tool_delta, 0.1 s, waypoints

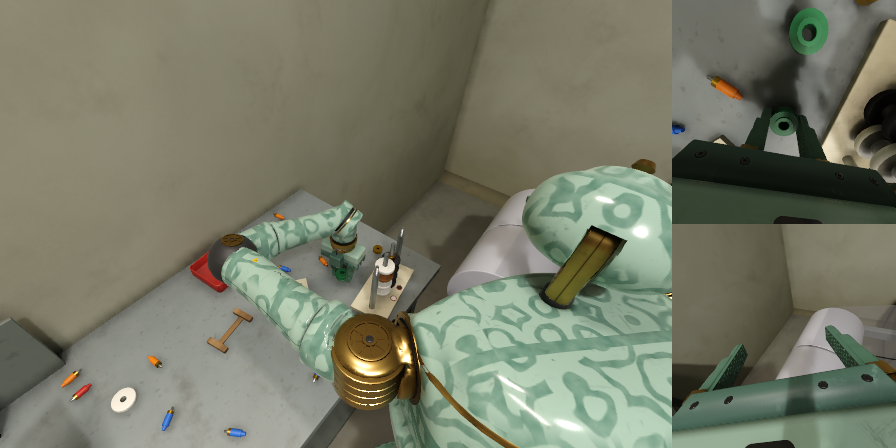R 583 586 701, 10 34 93, 99 -2 -10, 110. L 23 772 602, 0 100 -1, 86 0 -50, 35. Base. Camera 1594, 0 69 72, 100 -1 0

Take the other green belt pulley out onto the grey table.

R501500500500502500500 L500501510500500500465 B500500500
